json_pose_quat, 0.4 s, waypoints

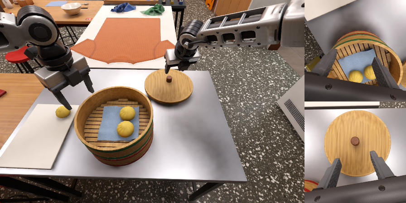R 615 -75 940, 43 11 -90, 25 -97 1, 60. L 407 236 987, -1 -1 -100, 84 -55 0, 73. Base. Head 2 50. Camera 117 3 1322, 64 2 -77, 3 -100 0
{"right": {"position": [0.615, -0.075, 0.940], "rotation": [0.026, -0.966, -0.124, -0.225], "gripper": 0.060}, "left": {"position": [0.407, 0.236, 0.987], "rotation": [0.002, 0.880, 0.475, -0.005], "gripper": 0.073}, "base": [0.000, 0.000, 0.000], "head": [0.034, 0.874]}

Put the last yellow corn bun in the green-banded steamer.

{"left": {"position": [0.443, 0.323, 0.972], "rotation": [0.001, 0.828, 0.560, -0.004]}}
